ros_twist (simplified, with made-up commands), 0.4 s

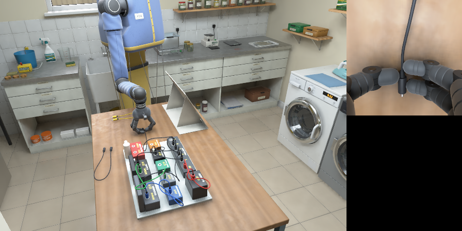R 683 -439 2, 0 0 -100, -35 -94 0, 7, tips 0 -19 158, 15 8 160, -15 14 160. Base. Camera 1839 -1127 871, -68 55 -50, 64 77 -3

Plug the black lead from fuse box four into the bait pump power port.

twist: {linear: {x: 0.000, y: 0.000, z: 0.000}, angular: {x: 0.00, y: 0.00, z: 0.00}}
gripper: {position: 0.000}
thumb: {thumb_x: 0.000, thumb_y: 0.028, thumb_z: -0.014}
index: {index_x: 0.000, index_y: -0.014, index_z: -0.011}
middle: {middle_x: 0.000, middle_y: -0.019, middle_z: -0.010}
cmd_vel: {linear: {x: 0.000, y: 0.000}, angular: {z: 0.000}}
